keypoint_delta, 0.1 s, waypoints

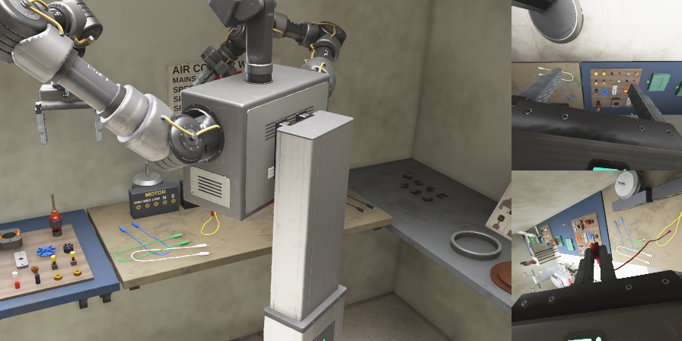R -173 483 1835, -67 74 -9, 67 65 36, 11. L -415 463 1267, 0 100 0, -97 0 -22, 110. Base. Camera 969, 1 39 92, 100 -2 0

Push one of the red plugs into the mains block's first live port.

R502475497499498507493493502 L499500499502500500501500503 B500500500
